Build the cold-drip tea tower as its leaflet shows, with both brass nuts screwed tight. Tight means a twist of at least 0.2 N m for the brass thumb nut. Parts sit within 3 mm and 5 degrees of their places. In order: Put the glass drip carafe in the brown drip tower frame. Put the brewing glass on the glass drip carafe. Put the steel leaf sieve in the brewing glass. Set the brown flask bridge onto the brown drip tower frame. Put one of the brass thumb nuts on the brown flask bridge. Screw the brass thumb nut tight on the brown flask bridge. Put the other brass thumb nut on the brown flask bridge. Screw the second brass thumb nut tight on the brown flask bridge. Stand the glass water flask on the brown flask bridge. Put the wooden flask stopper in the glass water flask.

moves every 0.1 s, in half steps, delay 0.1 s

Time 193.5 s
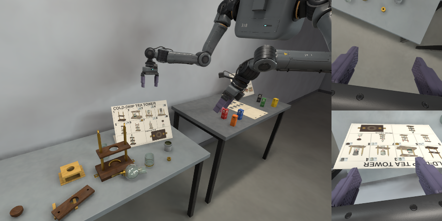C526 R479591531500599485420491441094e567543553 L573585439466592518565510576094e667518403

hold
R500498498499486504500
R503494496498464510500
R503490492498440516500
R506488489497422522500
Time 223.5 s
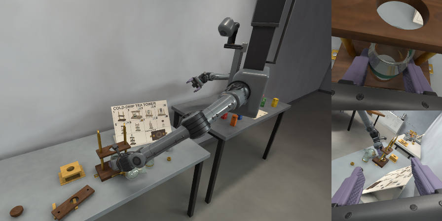C526 R556598568444509418434435538081e670593649 L439676438453560565581500558056e537588401

L484502519
L491506511
L497504505
hold
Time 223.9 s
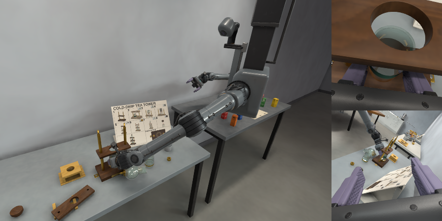C526 R556598568444509418434435538081e670593649 L436676442453560565581500558056e534589404

hold
L500502500500500500515
hold
hold
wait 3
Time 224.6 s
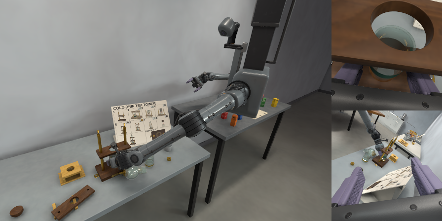C526 R556598568444509418434435538081e670593649 L436676442453560565581500558071e534589405

L500500500
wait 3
Le506508494
Le512512491
Le512514491
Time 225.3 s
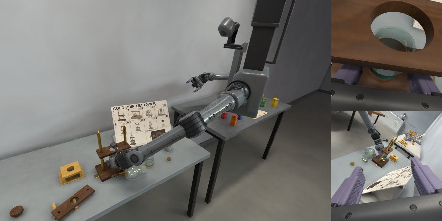C526 R556597568444509418434435538081e670593649 L436676442453560565581500558071e536590404

hold
Le507512495
Le507516495
Le509516496
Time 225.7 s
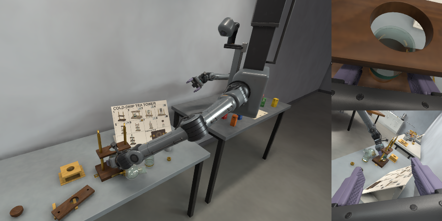C526 R556598568444509418434435538081e670593649 L436676442453560565581500558071e537592403

Le508516498
hold
Le504516500
Le506522501
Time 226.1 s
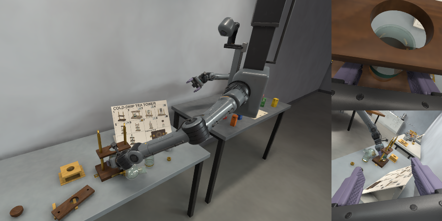C526 R556598568444509418434435538081e670593649 L436676442453560565581500558071e538595402

Le505522503
Le504522505
Le504522505
Le503522506
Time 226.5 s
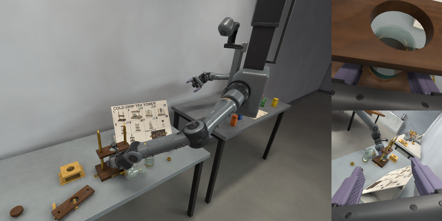C526 R556598568444509418434435538081e670593649 L436676442453560565581500558071e540602403

Le500524512
Le499524513
Le498524515
Le497524517
